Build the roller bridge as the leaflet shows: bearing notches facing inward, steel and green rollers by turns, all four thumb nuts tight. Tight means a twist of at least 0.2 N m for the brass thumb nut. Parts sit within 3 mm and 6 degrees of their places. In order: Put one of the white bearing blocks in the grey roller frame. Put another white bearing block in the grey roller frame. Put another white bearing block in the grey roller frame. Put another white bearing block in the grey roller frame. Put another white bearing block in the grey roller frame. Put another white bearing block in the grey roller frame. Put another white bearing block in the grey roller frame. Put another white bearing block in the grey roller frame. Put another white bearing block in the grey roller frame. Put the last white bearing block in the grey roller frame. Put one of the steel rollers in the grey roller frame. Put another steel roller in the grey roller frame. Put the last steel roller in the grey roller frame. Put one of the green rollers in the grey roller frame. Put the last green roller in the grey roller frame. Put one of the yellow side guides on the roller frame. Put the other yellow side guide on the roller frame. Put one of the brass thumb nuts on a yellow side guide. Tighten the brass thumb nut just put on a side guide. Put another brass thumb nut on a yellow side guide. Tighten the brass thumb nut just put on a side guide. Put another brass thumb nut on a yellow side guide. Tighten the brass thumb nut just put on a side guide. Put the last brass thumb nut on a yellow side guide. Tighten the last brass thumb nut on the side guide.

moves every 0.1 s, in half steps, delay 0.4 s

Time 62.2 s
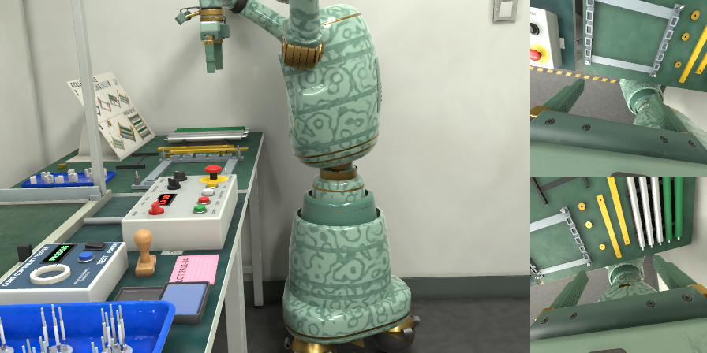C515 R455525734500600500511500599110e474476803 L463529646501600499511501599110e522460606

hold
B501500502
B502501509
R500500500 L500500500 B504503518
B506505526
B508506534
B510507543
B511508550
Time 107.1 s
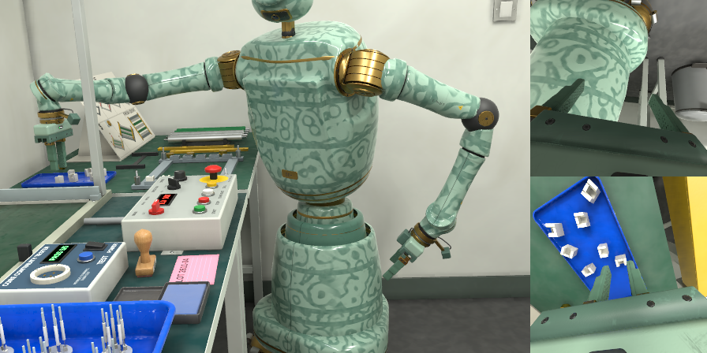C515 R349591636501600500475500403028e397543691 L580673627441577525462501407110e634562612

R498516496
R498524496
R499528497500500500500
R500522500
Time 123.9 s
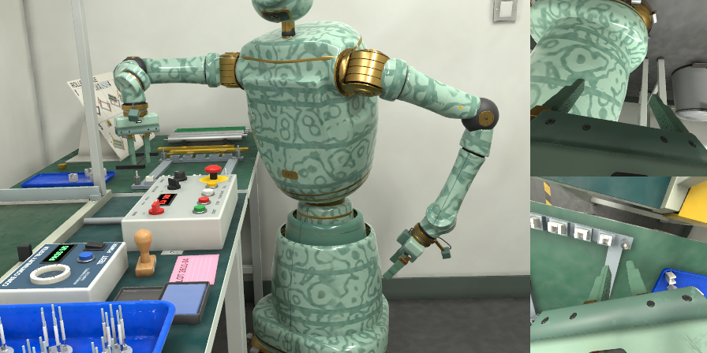C515 R408587626500600500405500469027e396530696 L580673627441577525462501407110e634562612

R445498515499588502500
R445500515500586500500
R444500514500586500500
R450500511499578502500
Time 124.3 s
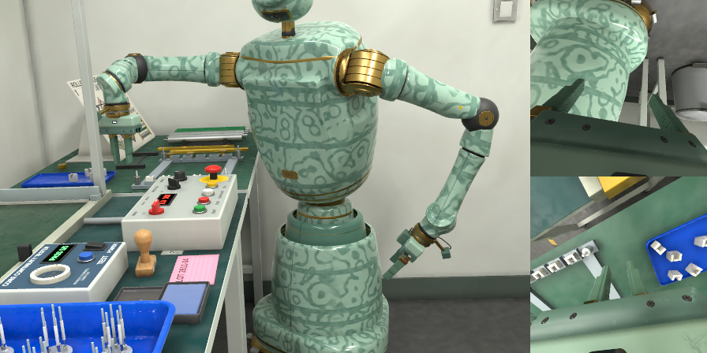C515 R396587629500600500406500535027e396527700 L580673627441577525462501407110e634562612

R460498510499564502500
R473506509500544500500
R485522505500522500500
R494524501500508500500
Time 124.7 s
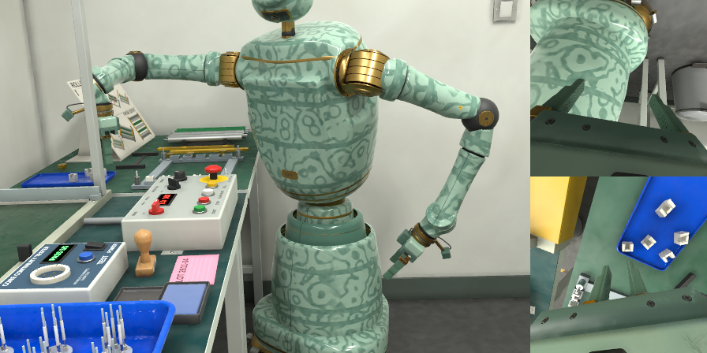C515 R384587632500600500448500586027e396526702 L580673627441577525462501407110e634562612

R499512502
hold
hold
hold
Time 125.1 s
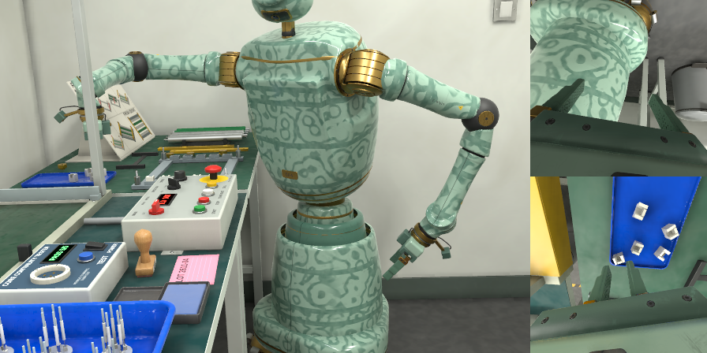C515 R379590633501600500475500597027e396526702 L580673627441577525462501407110e634562612

R501506498499486502500
R503514499499476502500
R502522501500482500500
R502526501
R502524501500498500500
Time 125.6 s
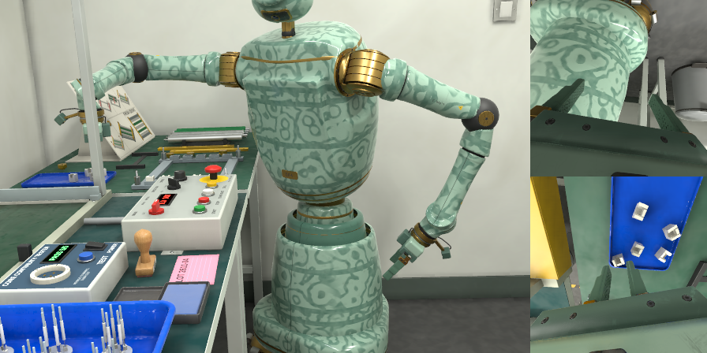C515 R379591633500600500475500597027e396527702 L580673627441577525462501407110e634562612

R499518502
R499510502
hold
hold
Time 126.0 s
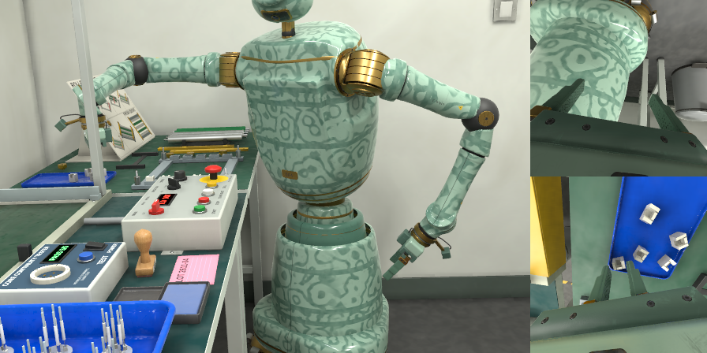C515 R379595633500600500463500593027e396529702 L580673627441577525462501407110e634562612

R500498500500500500483
hold
hold
R502500501
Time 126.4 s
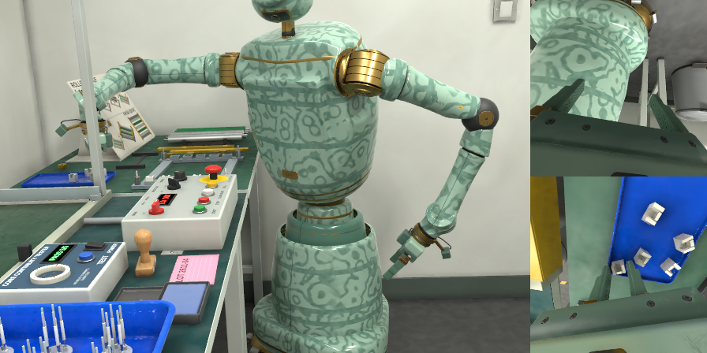C515 R379598634500600500463500593027e396531702 L580673627441577525462501407110e634562612

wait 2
R500486500
R500468500
R503446502500496500500
R507436504502490501500
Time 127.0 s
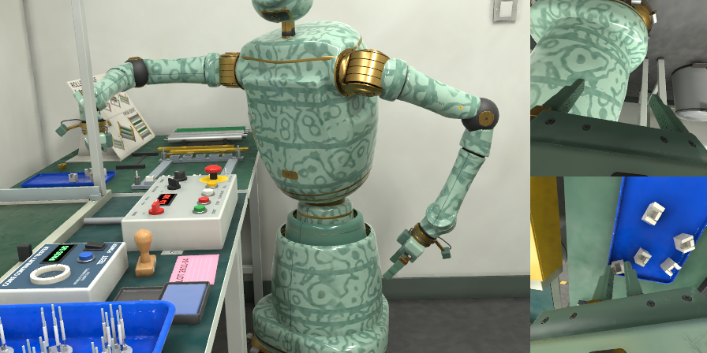C515 R379598634500600500463500593019e396531702 L580673627441577525462501407110e634562612

R516446512502472501500
R526466522501452498500
R537484531501434498500
R544496538500420500500
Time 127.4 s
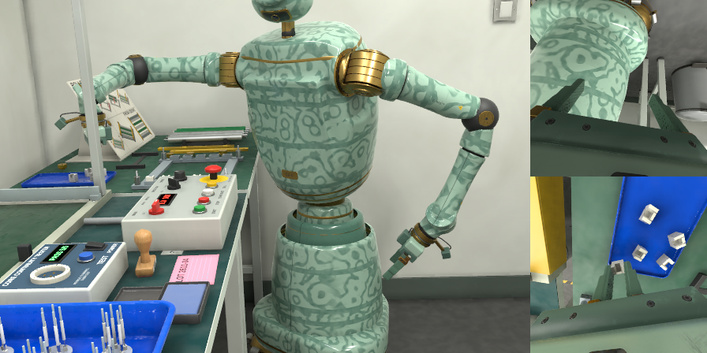C515 R379592634500600499461501592019e396528703 L580673627441577525462501407110e634562612

R548498540500414500500
R548498540501412498500
R548500540501412498500
R548502540501414498500
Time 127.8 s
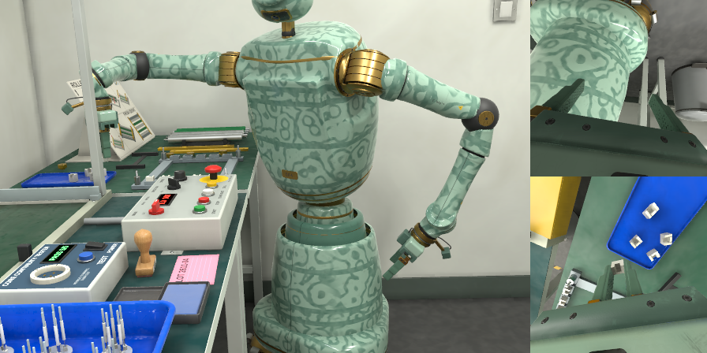C515 R384583638500600500433500574019e397526709 L580673627441577525462501407110e634562612

R544502538503420499500
R541500533501428498500
R530500524501446498500
R517500514500466500500
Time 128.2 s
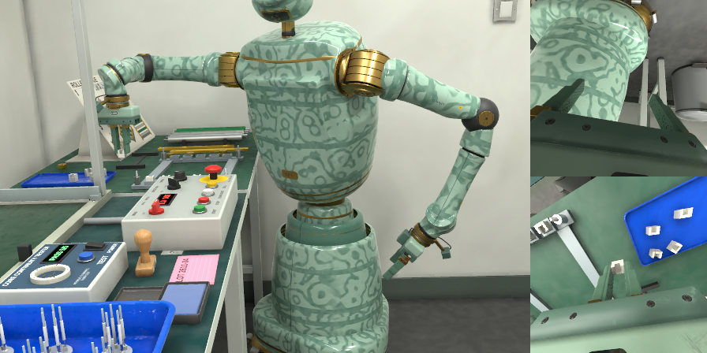C515 R394583647500600499401500516019e400529719 L580673627441577525462501407110e634562612

R508500505500484500500
hold
hold
B500500499
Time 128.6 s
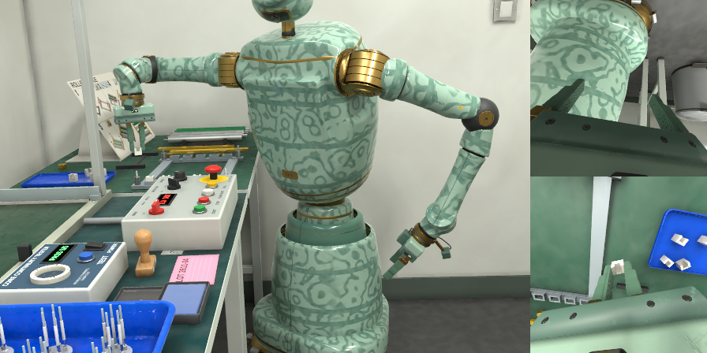C515 R402583654500600500407500464019e402530726 L580673627441577525462501407110e634562612

B501504492
B502510480
B503516466
B505521453
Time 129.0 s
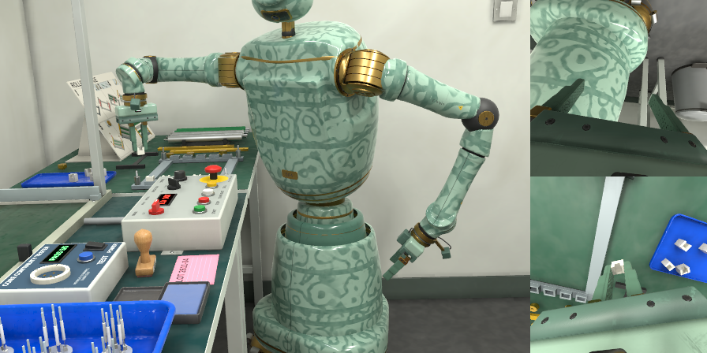C515 R403583654500600500410500457019e403531726 L580673627441577525462501407110e634562612

B507526442
B508530434
B508532430
B508532429
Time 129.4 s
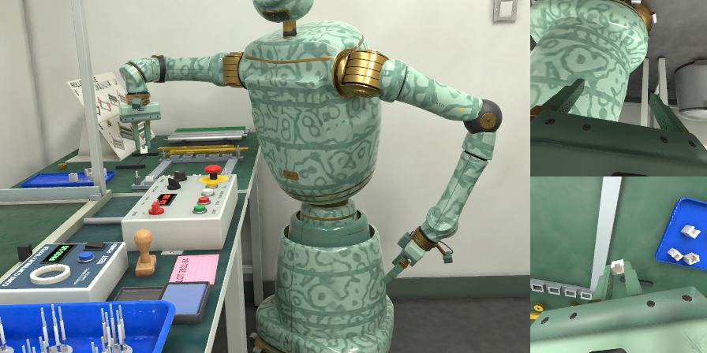C515 R405583661500600500407500464019e408531731 L579673619443577529455501411110e633562603

B508531431
B508530435
B507526443
B505521455
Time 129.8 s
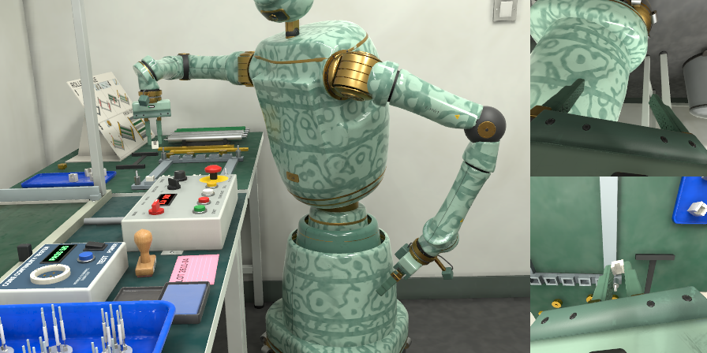C515 R411583676500600500401500484019e428531744 L573673601450577540438501422110e623562575

B503515468
B502508481
hold
hold
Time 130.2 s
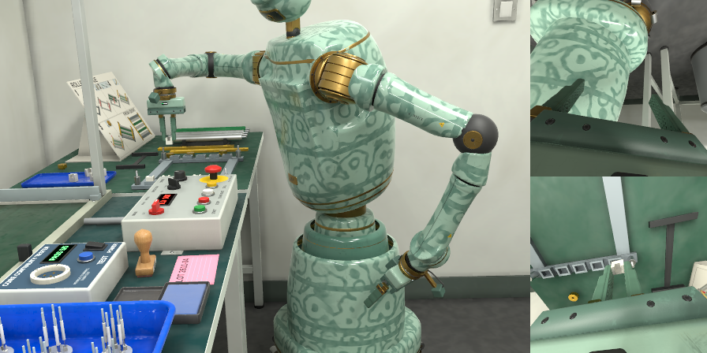C515 R420583689500600500400500503019e450531753 L565673585459577549424501435110e608562549

hold
hold
R500506500
R500514500
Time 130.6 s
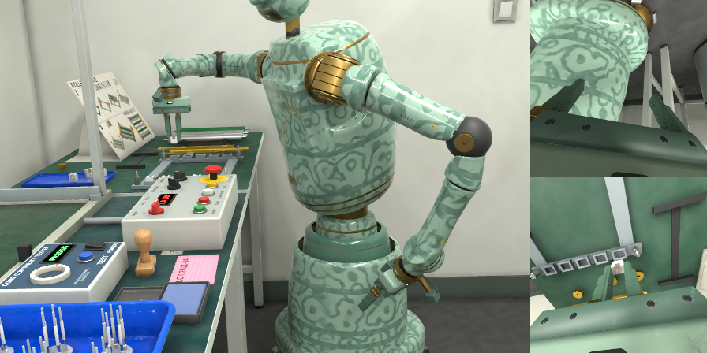C515 R422583693500600500400500508019e458531756 L562673581461577551421501438110e602562541

R500524500
R498532499
R498534499
R498528499
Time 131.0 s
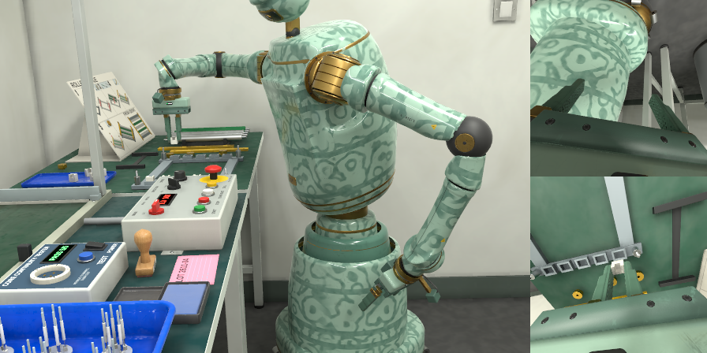C515 R422584693500600500400500508019e458531755 L562673581461577551421501438110e602562542

R498518499
R500512500
R500512500
R500514500
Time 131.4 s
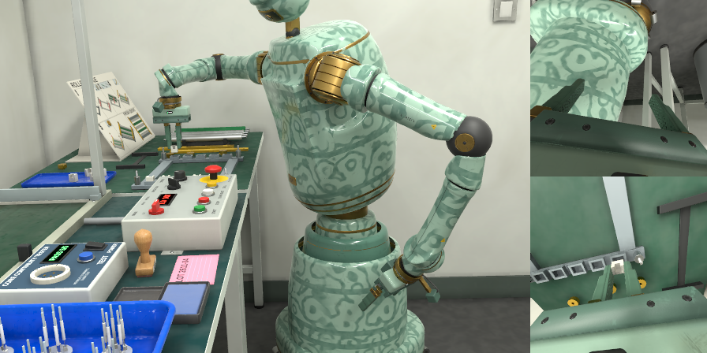C515 R422591692500600500400500508019e457533755 L562673581461577551421501438110e603562542

R500514500
R500510500
hold
hold
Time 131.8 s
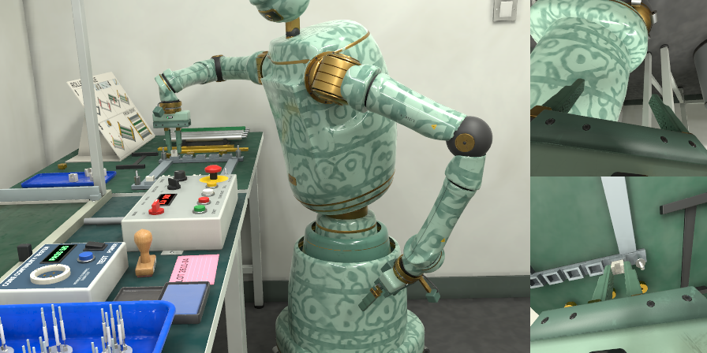C515 R422595692500600500400500508019e457534755 L562673581461577551421501438110e603562542

R502502501500500500515
R502502501500500500508
hold
hold
R501490498
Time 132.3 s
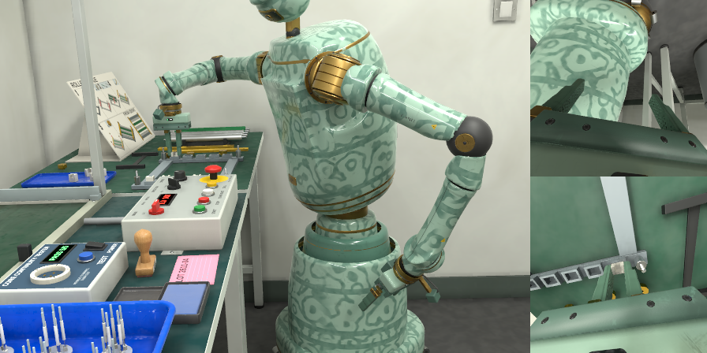C515 R422596692500600500400500508019e457534755 L562673581461577551421501438110e603562542

R501476498
R493460493
R482452484500502500500
R468462465500504500504
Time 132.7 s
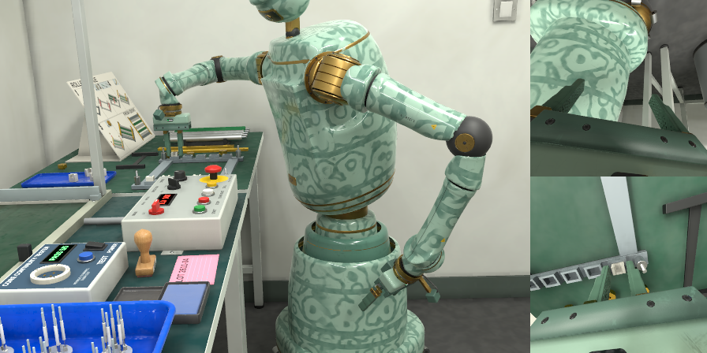C515 R422597692500600500400500508027e457535755 L562673581461577551421501438110e603562542

R449482446500506500500
R433494433500510500500
R424500425500512500497
R422500421500510500500
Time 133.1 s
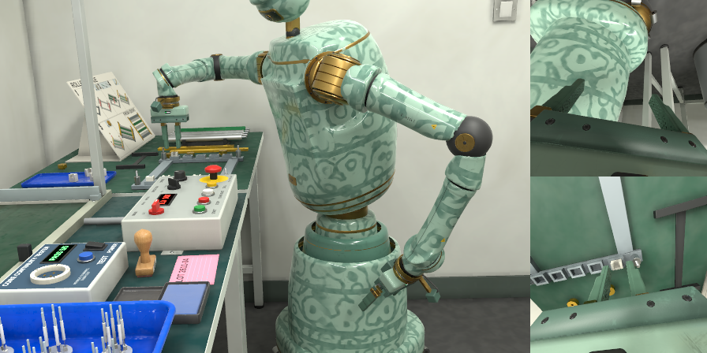C515 R420589691500600500400500508027e455532753 L562673581461577551421501438110e603562542

R420500420501510503500
R420500420501512503500e451494407
R423498420499512502500
R422498421498510503500
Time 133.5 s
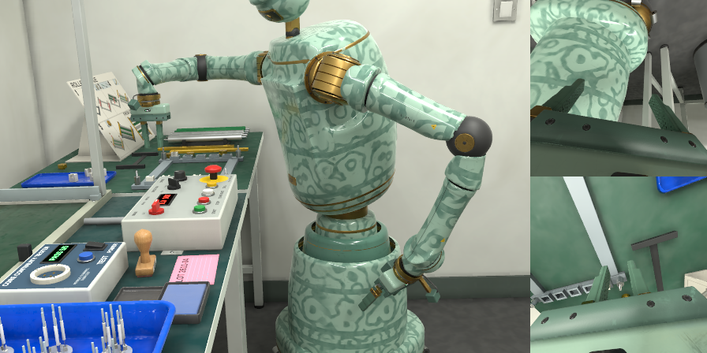C515 R406587677501600500401501515029e441532739 L562673581461577551421501438110e603562542

R422500421498510503500
R430500431501510503500
R446500447501508503500
R466508464498506503500
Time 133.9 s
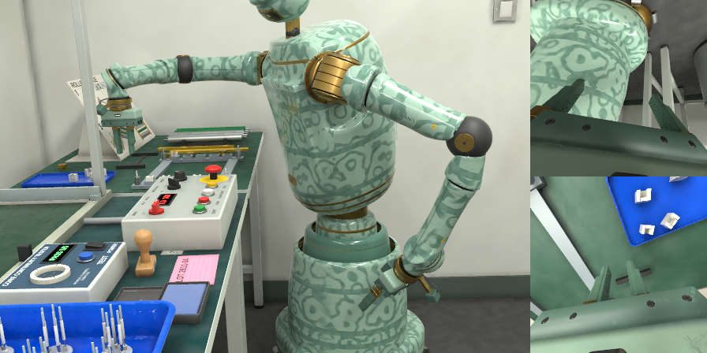C515 R391587661501600501403501522028e430531717 L562673581461577551421501438110e603562542

R480522483
R492524495
hold
hold
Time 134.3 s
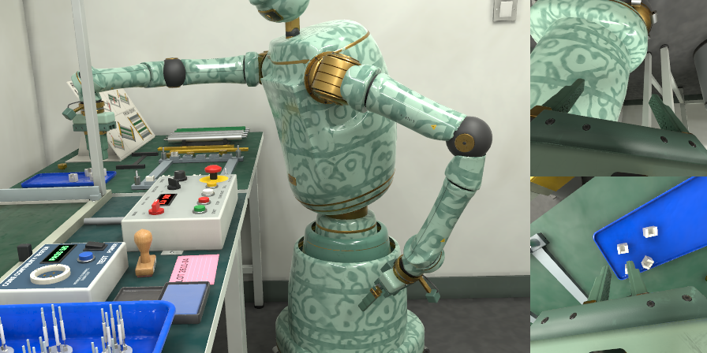C515 R375587644501600500405501530028e426532694 L562673581461577551421501438110e603562542

R499500502
hold
hold
R502498501
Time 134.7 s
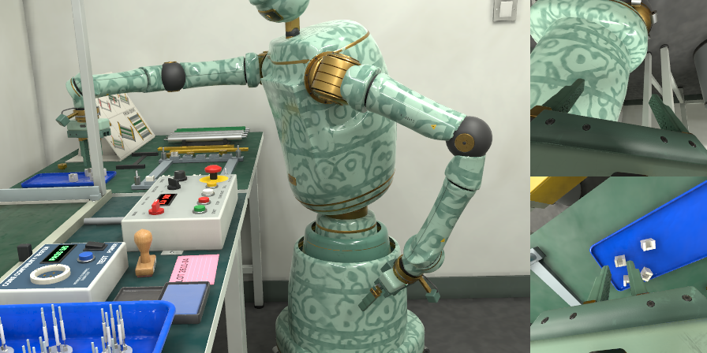C515 R372590641500600500405501531028e426534690 L562673581461577551421501438110e603562542

R502500501
R501508503500502500500
R500516504500504500500
R500524504502504501500
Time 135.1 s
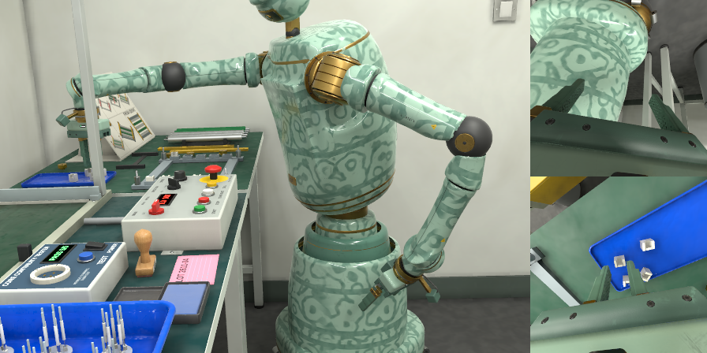C515 R372591641500600499405500531028e426534690 L562673581461577551421501438110e603562542

R499528502
R500522500
R502514501
R501508503
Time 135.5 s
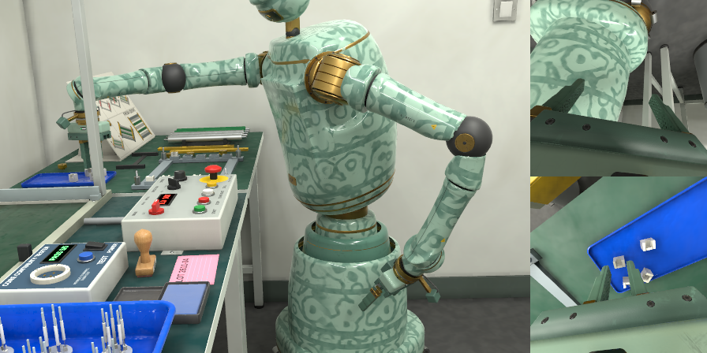C515 R372593642500600500406500533028e426535690 L562673581461577551421501438110e603562542

hold
hold
R501498498500500500482
hold
